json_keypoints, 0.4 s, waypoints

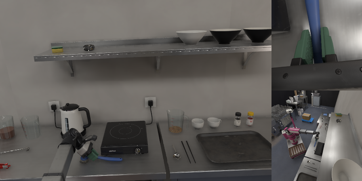R 634 522 36, 45 -46 -77, -71 -70 0, 17. Camera 43 -448 804, 66 68 -32, 70 -71 -4
{"arm": {"points": [579.5, 576.4, 128.5, 646.7, 534.7, 36.4, 620.7, 508.9, 36.4]}}

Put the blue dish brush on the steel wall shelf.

{"arm": {"points": [579.1, 576.4, 137.2, 643.7, 532.2, 45.1, 623.0, 511.6, 45.1]}}
